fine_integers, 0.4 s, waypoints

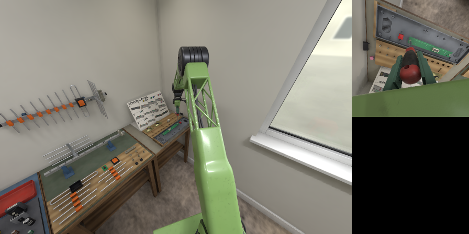R 944 -118 164, 0 -1 -100, -93 38 0, 32. Base. Camera 24 170 760, 79 -23 -56, -28 -96 0
94414,-11805,16376,17458,-26041,89,3204,0,0,0

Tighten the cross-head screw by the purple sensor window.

94449,-11823,15889,11436,-29199,84,22,-5,1,-4
